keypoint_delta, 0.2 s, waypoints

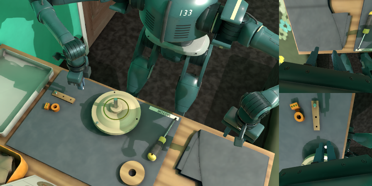R -193 1000 692, -1 100 0, 20 0 98, 10. L 346 913 432, 0 100 0, -77 0 64, 40. Base. Camera 1104, 3 83 55, 100 -4 0

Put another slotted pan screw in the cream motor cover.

R551493501502500510501500491 L500500500 B500500500
